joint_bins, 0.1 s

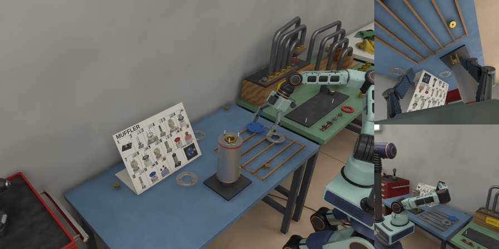R joints 69 69 97 112 -54 61 -29, 503 56 196, 18 47 -87, -94 35 0, 120. Torso joints 277. Base. Camera -237 1251 1144, 60 -56 -57, -68 -73 0

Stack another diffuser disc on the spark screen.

134 133 125 126 125 129 122 221 127 128 128 128
